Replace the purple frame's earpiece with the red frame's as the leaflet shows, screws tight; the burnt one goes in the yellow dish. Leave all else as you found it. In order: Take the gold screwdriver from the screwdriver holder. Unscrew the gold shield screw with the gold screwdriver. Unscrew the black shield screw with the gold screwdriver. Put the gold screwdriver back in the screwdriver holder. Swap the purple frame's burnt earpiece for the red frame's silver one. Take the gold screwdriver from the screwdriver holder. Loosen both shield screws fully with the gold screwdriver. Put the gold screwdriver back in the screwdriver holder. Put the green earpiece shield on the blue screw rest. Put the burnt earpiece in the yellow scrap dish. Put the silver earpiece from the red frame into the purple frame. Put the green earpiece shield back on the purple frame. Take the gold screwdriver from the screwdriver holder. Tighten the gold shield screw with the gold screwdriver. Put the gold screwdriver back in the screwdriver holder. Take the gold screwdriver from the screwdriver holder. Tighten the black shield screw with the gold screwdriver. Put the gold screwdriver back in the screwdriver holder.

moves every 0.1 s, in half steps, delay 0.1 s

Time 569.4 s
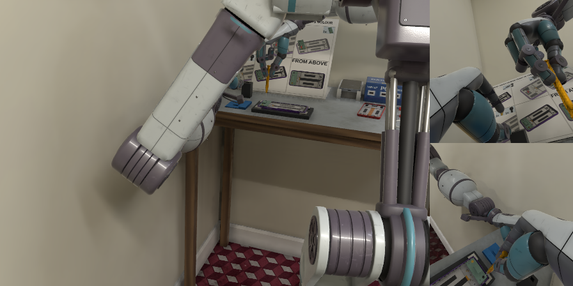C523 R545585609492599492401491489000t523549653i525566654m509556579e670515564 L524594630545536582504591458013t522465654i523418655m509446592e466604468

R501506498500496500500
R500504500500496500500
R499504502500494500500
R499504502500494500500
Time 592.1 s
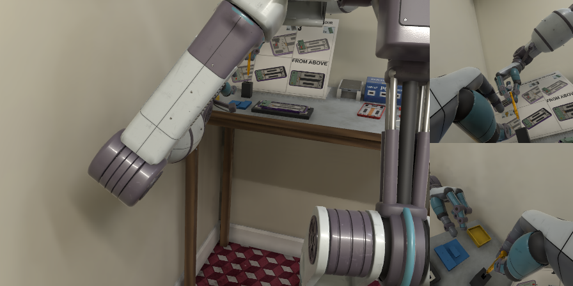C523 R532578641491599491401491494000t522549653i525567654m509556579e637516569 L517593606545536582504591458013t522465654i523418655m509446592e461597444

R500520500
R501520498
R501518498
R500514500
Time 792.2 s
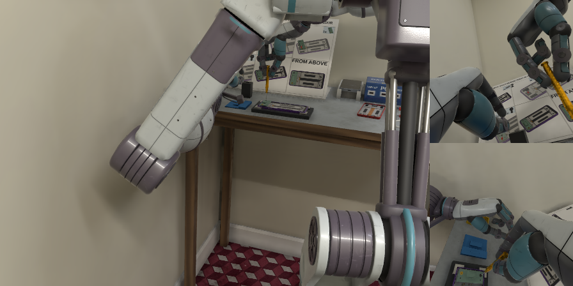C523 R546585609495600506424492564000t523546653i526569655m509556579e676497563 L524594630545536582504591458000t522455654i525429655m509446593e465603468

hold
hold
R502502501500504500500
hold
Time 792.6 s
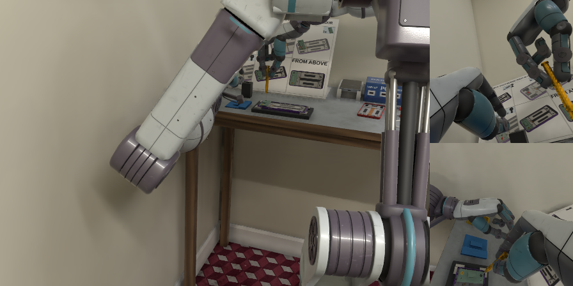C523 R546585609495600507424492564000t523546653i526569655m509556579e676498563 L524594630545536582504591458000t522455654i525429655m509446593e465603468

R503504500500504500500
R502504501500506500500
R500504500500506500500
R498506499500504500500
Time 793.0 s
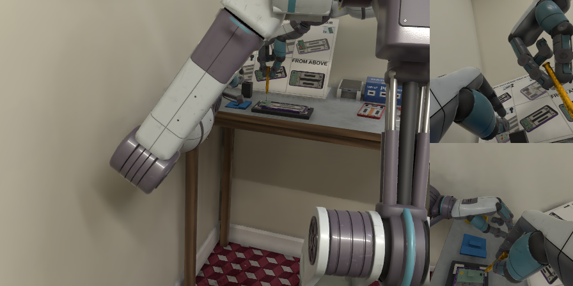C523 R546585609495600507426492567000t523546653i526569655m509556579e676499563 L524594630545536582504591458000t522455654i525429655m509446593e465603468

hold
hold
hold
R500504500500506500500
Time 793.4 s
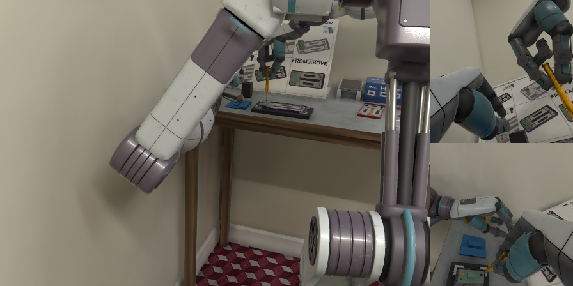C523 R546586609495600507427492568000t523546653i526569655m509556579e676499563 L524594630545536582504591458000t522455654i525429655m509446593e465603468

R500504500500512500500
R500504500500520500500
R498506499500526500500
R500506497500530500500
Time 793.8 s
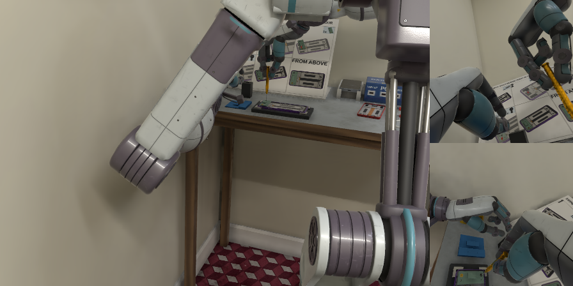C523 R546585609496600507434492574000t523546653i526569655m509556579e675501563 L524594630545536582504591458000t522455654i525429655m509446593e465603468

R501504498501532498500
R500504500501534498500
R498506499501534498500
R497506498500534497500
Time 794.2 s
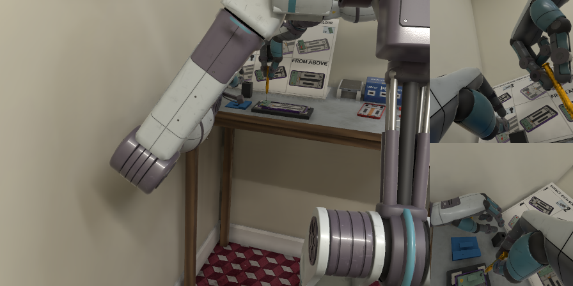C523 R546585609497600508453492588000t523546653i526569655m509556579e672505564 L524594630545536582504591458000t522455654i525429655m509446593e465603468

R498504499500534497500
R498504499500534500500
R500506497501534498500
R500506497501534498500
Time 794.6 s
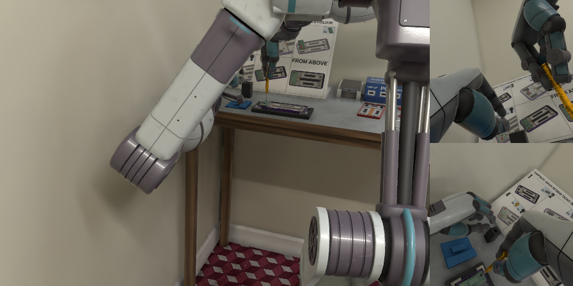C523 R546586608499600508476492597000t523547653i526569655m509556579e666507566 L524594630545536582504591458000t522455654i525429655m509446593e465603468

R498504499500534497500
R497506500500534497500
R498506499500534497500
R500506497500534497500
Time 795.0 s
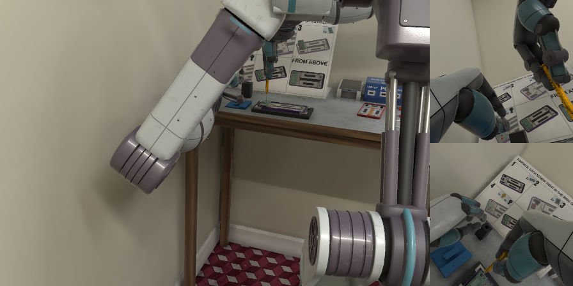C523 R546586608502600508501492600000t523547653i526569655m509556579e658509568 L524593630545536582504591458000t522455654i525429655m509446593e465603468

R498506499501534498500
R497504500501534498500
R498504499498534499500
R498504499498534499500
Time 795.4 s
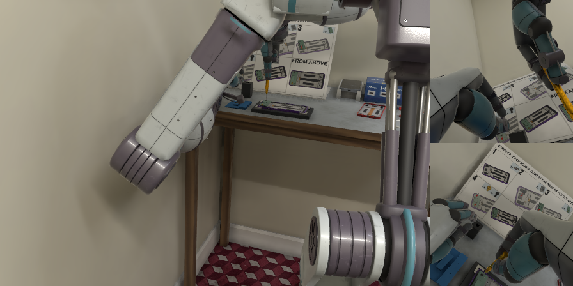C523 R546585608504600507526492596000t523547653i526569655m509556579e650512569 L524594630545536582504591458000t522455654i525429655m509446593e465603468

R500504500500534497500e461528500
R498504499500534497500
R497506500501536498500
R496506499501534498500
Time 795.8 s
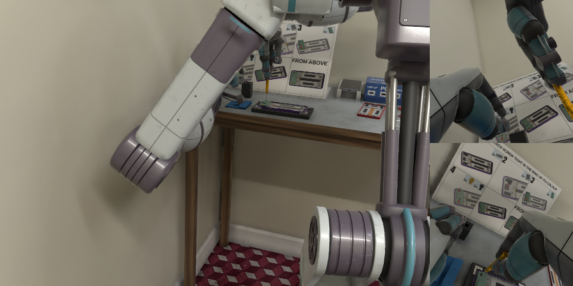C523 R546585608505600505549493587000t523546653i526569655m509556579e643516569 L524593630545536582504591458000t522455654i525429655m509446593e465603468

R498504499498534499500
R500504500498534499500
R500506500500534497500
R497506500501534498500e461498500
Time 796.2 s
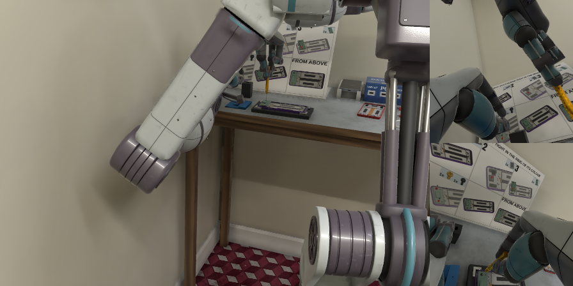C523 R546586608506600504569493572000t523547653i526569655m509556579e636520568 L524594630545536582504591458000t522455654i525429655m509446593e465603468

R497504500500534500500e460470501
R497504500498534499500e459458503
R497504500498534499500e458462500
R497504500498534499500e461468500
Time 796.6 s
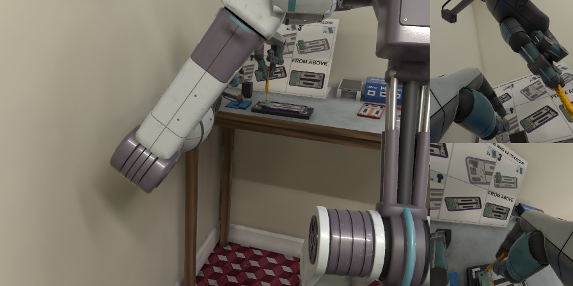C523 R546586608507600502585492552000t523547653i526570655m509556579e628515569 L524593630545536582504591458000t522455654i525429655m509446593e465603468

R499504502498534499500e462470498
R500506500498534499500e465476498
R499504502500534500500e467478494
R497504500500534500500e467484494
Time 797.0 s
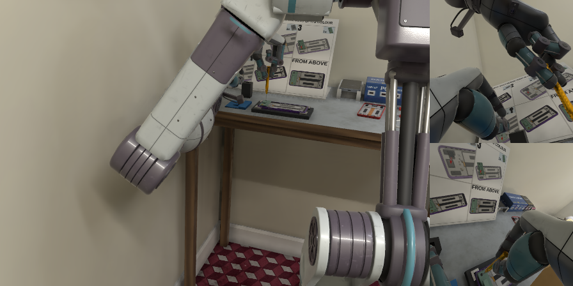C523 R546586608508600500595492529000t524547653i526570655m509556579e620509568 L524593630545536582504591458000t522455654i525429655m509446593e465603468

R500504500498534499500e469486495
R500504500498532499500e473488496
R499504502500532500500e475490494
R497504500499534502500e475492494
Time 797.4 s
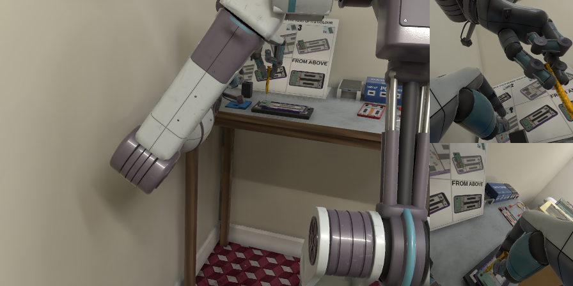C523 R546586608508600498600492504000t524547653i526570655m509556579e614505567 L524594630545536582504591458000t522455654i525429655m509446593e465603468

R500504500497534500500e476494496
R502504501498530499500
R499504502500526500500e485500497
R497504500499522502500
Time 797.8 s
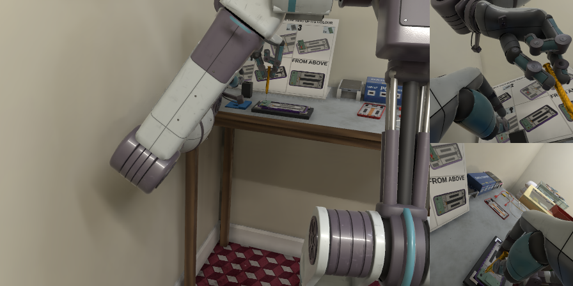C523 R545586607508600496598492480000t524547653i526570655m509556579e609504566 L524594630545536582504591458000t522455654i525429655m509446593e465603468

R500504500499516502500
R500504500498508499500e494500498
hold
hold
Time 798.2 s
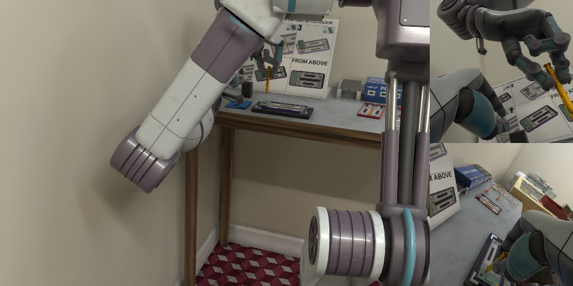C523 R545586607507600495594492468000t524547653i526570655m509556579e608504566 L524594630545536582504591458000t522455654i525429655m509446593e465603468

hold
R500506500499506502500
R500506500499512502500
R499506502500518500500e494502498
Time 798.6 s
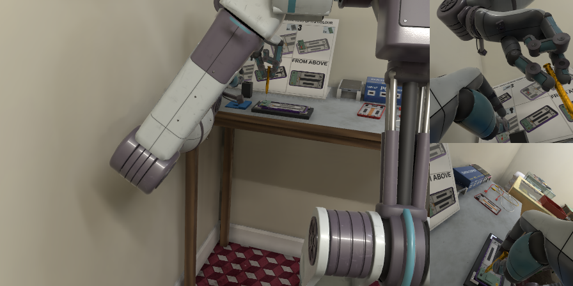C523 R545586607507600495594492466000t524547653i526570655m509556579e607504566 L524593630545536582504591458000t522455654i525429655m509446593e465603468

R499506502500524500500
R499506502500528500500e492504497
R499506502500530500500
R500506500500532500500e495508497
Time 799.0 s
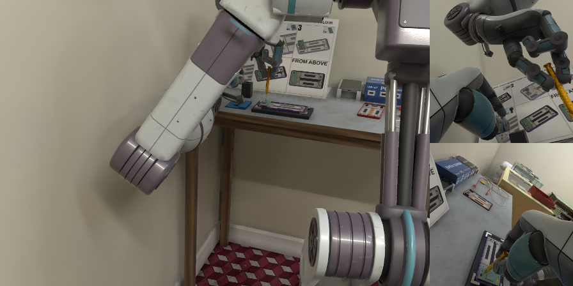C523 R545586607506600494587492451000t524547653i526570655m509556579e606504566 L524593630545536582504591458000t522455654i525429655m509446593e465604468

R500506500499534502500
R502506501499534502500
R502506501497532500500
R499506502499532502500
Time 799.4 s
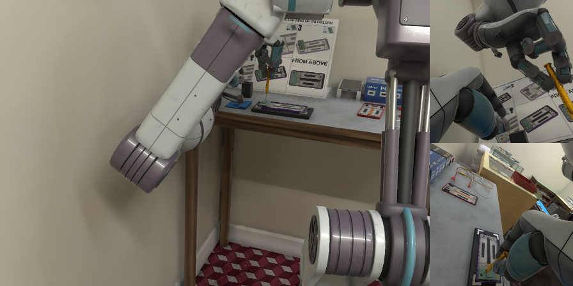C523 R545586607504600493572492431000t524547653i526570655m509556579e606506565 L524594630545536582504591458000t522455654i525429655m509446593e465603468

R499506502500534500500
R500506503500534500500e517530504
R502506501499532502500
R503506502499532502500e524528504
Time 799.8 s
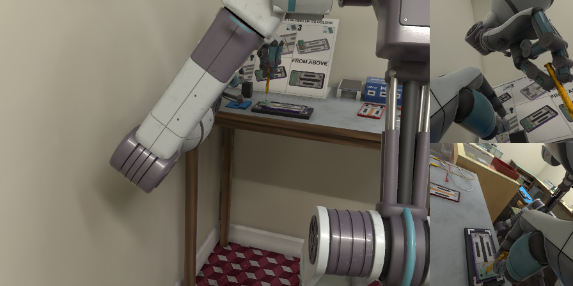C523 R545586608503600492553492415000t524547653i526570655m509556579e608510566 L524593630545536582504591458000t522455654i525429655m509446593e465603468

R502506504499534502500t505518494
R499506502499534502500
R499506502500534500500
R502506501500534500500
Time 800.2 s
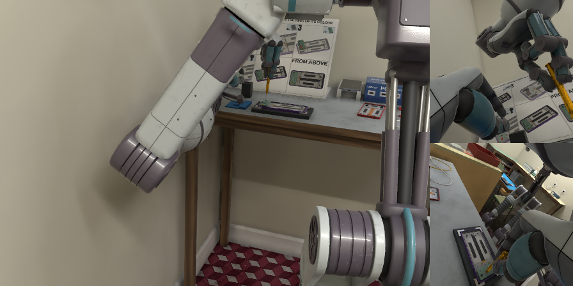C523 R545586608500600492530492405000t524547653i526570655m509556579e613514567 L524593630545536582504591458000t522455654i525429655m509446593e465603468

R500506503499534502500
R502506504499532502500
R502506501499532502500
R502506501499534502500
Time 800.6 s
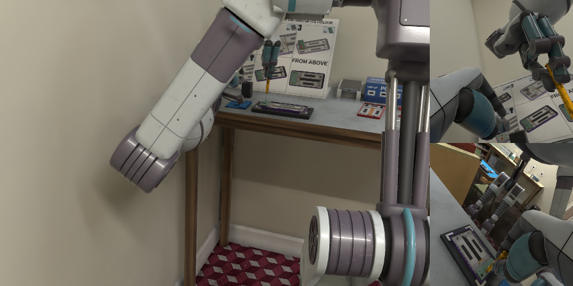C523 R545586608499600492506492401000t524546653i526570655m509556579e619516568 L524593630545536582504591458000t522455654i525429655m509446593e465603468

R499504502500534503500
R500506503500534503500
R502506501499534502500
R502506501499534502500
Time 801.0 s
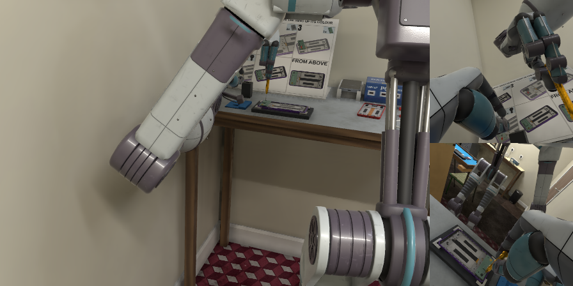C523 R545586608497600493481492402000t524546653i526570655m509556579e628517568 L524593630545536582504591458000t522455654i525429655m509446593e465603468

R502506501500532503500
R500506500500532503500e550516498
R502506501499534502500e551528497
R502506501499534502500
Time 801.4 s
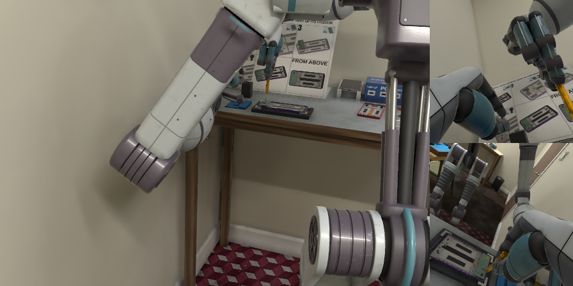C523 R545586608495600494458492410000t524546653i526570655m509556579e638518569 L524593630545536582504591458000t522455654i525429655m509446593e465603468

R502506501502534501500
R500504503502534501500
R502506501499532502500
R502506501500532503500
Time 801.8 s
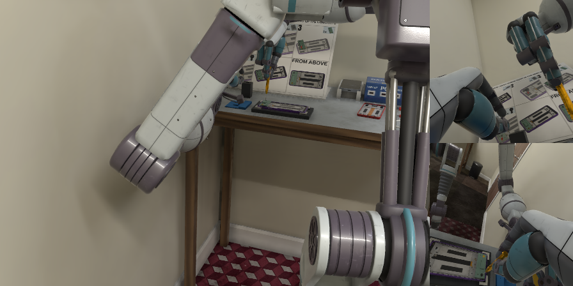C523 R545586609494600495436492423000t524546653i526570655m509556579e648521568 L524593630545536582504591458000t522455654i525429655m509446593e465603468

R503506502500534503500
R503506502502534501500
R503506502502534501500
R502506501500534503500
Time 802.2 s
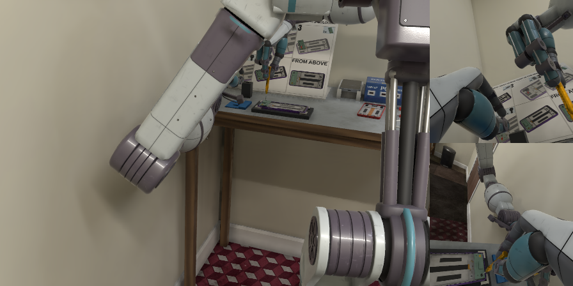C523 R545586609493600497420492441000t524546653i526570655m509556579e658520567 L524593630545536582504591458000t522455654i525429655m509446593e465603468

R502506501500532503500
R502506501502532501500
R502506501500534500500
R500506500500530500500
